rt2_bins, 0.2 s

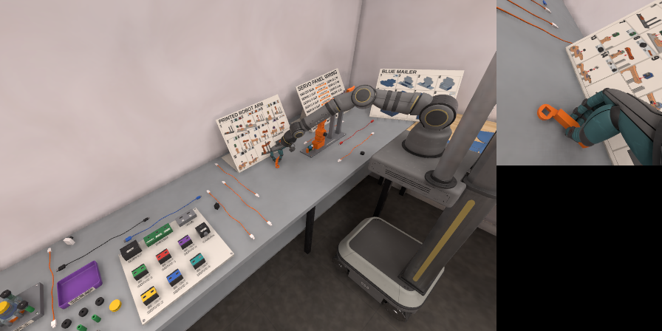R 591 333 13, 0 0 -100, 83 55 0, 7, tips 13 27 104, 20 47 105, 5 47 105. Base. Camera -158 997 785, 66 -42 -62, -61 -79 -11

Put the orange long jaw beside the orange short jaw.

0 128 129 136 128 128 128 255 128 129 127 128 128 128 128 127 128 128 128 128
